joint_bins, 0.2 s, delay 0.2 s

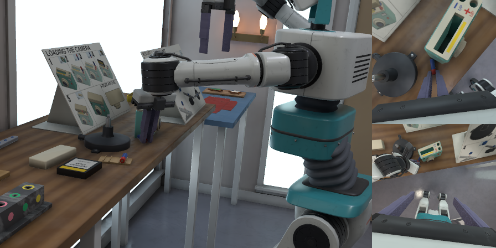R joints 119 2 -76 77 -63 109 -97, 370 44 311, 0 0 -100, 0 -100 0, 128. L joints 81 47 -86 105 -105 78 -144, 509 189 16, 23 -9 -97, -39 -92 0, 13. Torso joints 343. Base. Camera -347 1300 430, 52 -82 -25, -83 -55 8

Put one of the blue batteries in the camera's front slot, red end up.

128 128 128 128 128 128 128 255 133 130 133 129 138 136 130 18 128 128 128 128
